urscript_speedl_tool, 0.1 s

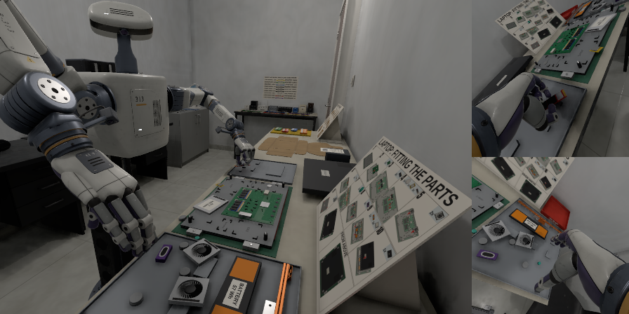R -182 230 319, 0 100 0, 94 0 -34, 96, tips 15 -12 123, 21 106 124, 4 106 125, -13 107 122, -28 104 102. L 41 364 1014, 0 97 -22, -53 19 83, 8, tips 18 -30 106, 18 -62 108, 7 -44 67, -10 -41 60, -21 -40 54. Base. Camera 380, 1 30 95, 100 -3 0

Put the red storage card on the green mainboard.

speedl(in_tool([0.000, 0.000, 0.000, 0.00, 0.00, 0.00]), a=5) # right
rq_move(0) # right
set_thumb([0.000, 0.000, 0.000]) # right
set_index([0.000, 0.000, 0.000]) # right
set_middle([0.000, 0.000, 0.000]) # right
set_ring([0.000, 0.000, 0.000]) # right
set_little([0.000, 0.000, 0.000]) # right
speedl(in_tool([0.067, -0.124, -0.053, -0.03, -0.06, -0.34]), a=5) # left
rq_move(243) # left
set_thumb([0.000, 0.000, 0.000]) # left
set_index([0.000, 0.000, 0.000]) # left
set_middle([0.000, 0.000, 0.000]) # left
set_ring([0.000, 0.000, 0.000]) # left
set_little([0.000, 0.000, 0.000]) # left
set_base([0.000, 0.000, 0.00])
